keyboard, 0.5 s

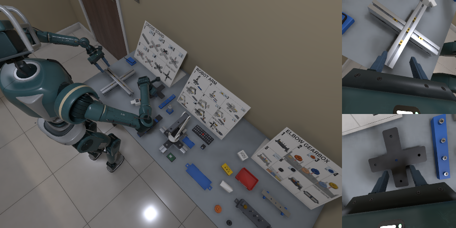R -72 1129 747, 23 95 23, 70 1 -71, 58. L -429 1076 918, 52 78 -36, -44 -11 -89, 62. Base. Camera 1158, 5 89 45, 100 -5 0

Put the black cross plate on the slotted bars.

L> a11 r1 w31 e15 l9
